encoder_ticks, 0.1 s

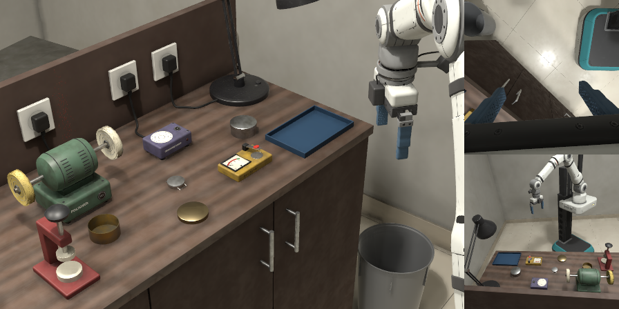R joints 89 30 90 -2 60 -94, 61 -572 1050, -4 0 -100, -11 99 0, 110. Torso joints 530. Camera 359 539 1763, 0 -83 -56, -100 2 -3
3061,2390,3076,2021,2726,978,110,530

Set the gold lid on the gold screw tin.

3007,2405,3082,1977,2697,954,110,530
